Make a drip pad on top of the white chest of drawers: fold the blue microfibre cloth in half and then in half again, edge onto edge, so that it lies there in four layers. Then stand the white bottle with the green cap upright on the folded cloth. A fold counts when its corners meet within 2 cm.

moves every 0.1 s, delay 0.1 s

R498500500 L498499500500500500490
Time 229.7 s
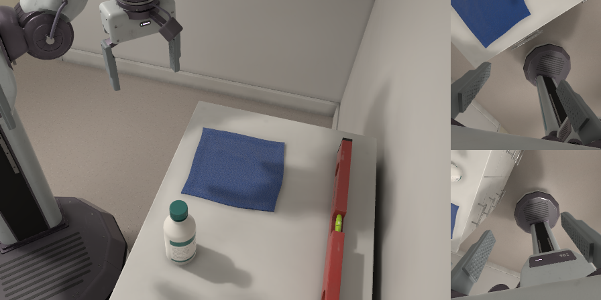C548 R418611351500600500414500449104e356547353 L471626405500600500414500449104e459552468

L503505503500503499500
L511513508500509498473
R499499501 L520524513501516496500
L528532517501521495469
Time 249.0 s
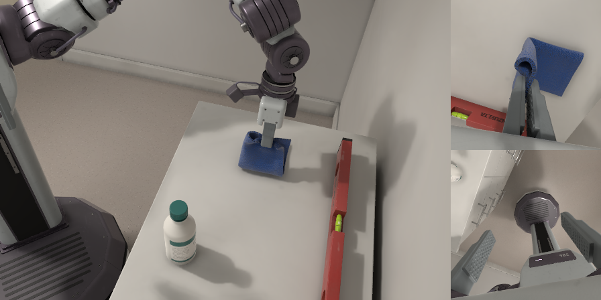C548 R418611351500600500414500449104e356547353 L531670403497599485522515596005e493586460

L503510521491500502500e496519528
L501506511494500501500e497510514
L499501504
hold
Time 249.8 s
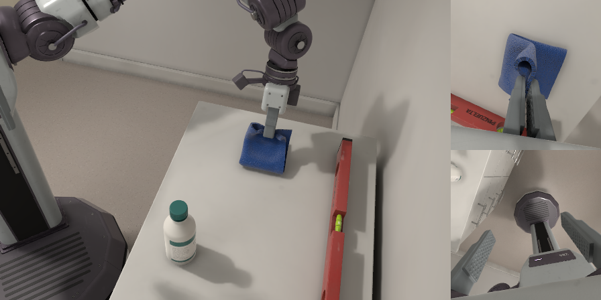C548 R418611351500600500414500449104e356547353 L533674412494596473522527594005e492594472

L501513509492500501500
L501513510492500501500
L501513510493500501500
L500511508494500501520
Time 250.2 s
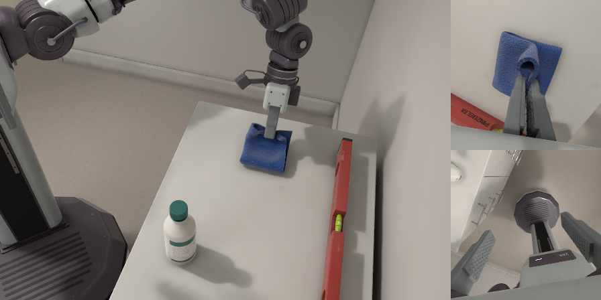C548 R418611351500600500414500449104e356547353 L534678415492593465521536591005e492602478

L499507504
hold
hold
hold
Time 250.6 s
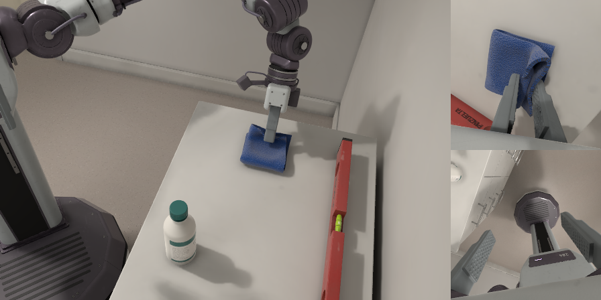C548 R418611351500600500414500449104e356547353 L534682417491591460521541589025e491606481

hold
L499487507503500499500
L499477511507500499504
L493474510512500497500e497467488
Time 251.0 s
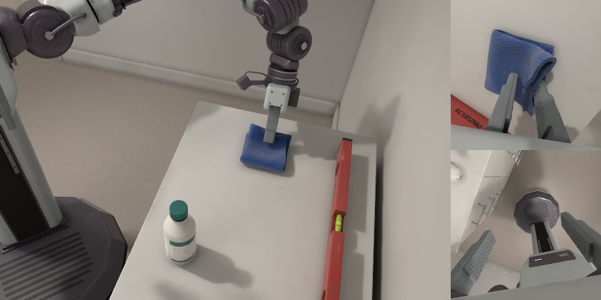C548 R418611351500600500414500449104e356547353 L534681418491592462521539590026e491605481

L484482506516500497500e496462484
L477490501518500496500e496461479
L473497498519500497500
L474503498518500497500
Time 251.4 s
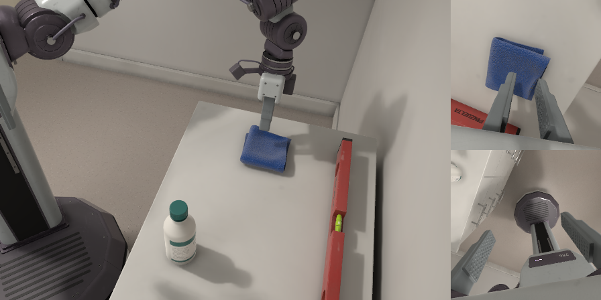C548 R418611351500600500414500449104e356547353 L530673420496598480522521595030e489591476

L479507499514500497500
L487514499508500498500
L493522500
L497525500501500500500
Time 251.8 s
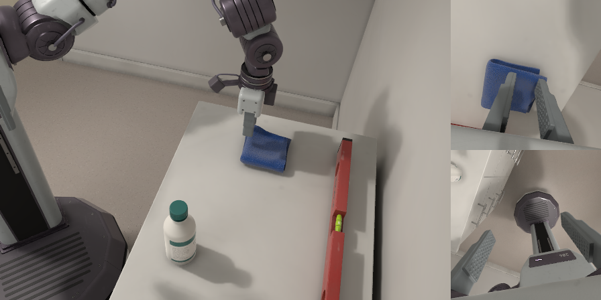C548 R418611351500600500414500449104e356547353 L522676420500600499522501597030e489585468

L499523501
L499514500500500500500
hold
hold
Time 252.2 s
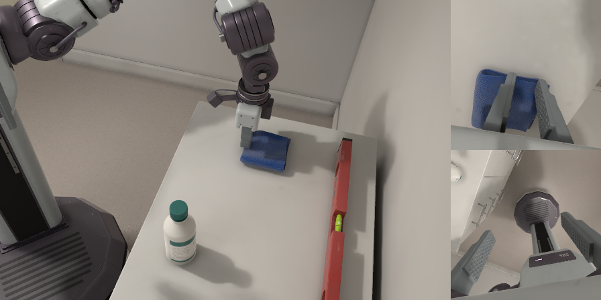C548 R418611351500600500414500449104e356547353 L522685420500600500522500597029e492589467

hold
hold
L499487500
L499473500
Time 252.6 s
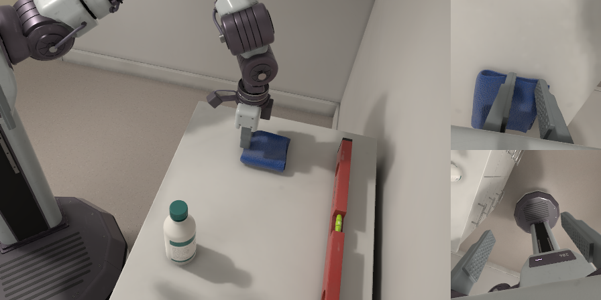C548 R418611351500600500414500449104e356547353 L522685420500600500522500597029e492589467

L499457500
L496450498499498500505e482464493
L490451491497489502500e482467494
L482458482494479505511
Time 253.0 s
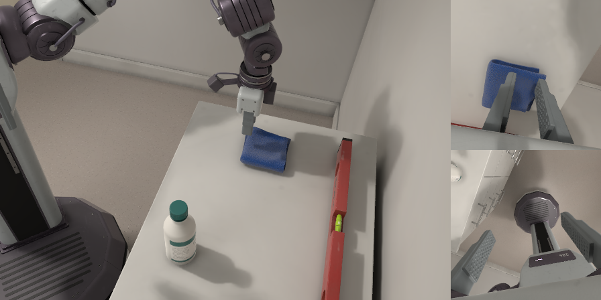C548 R418611351500600500414500449104e356547353 L522672419500600499522501598030e487580467

L477469475492471506500
L476478472491468507507e494497507
L475483470491466507500e496501510
L474483470490466507508e498506512
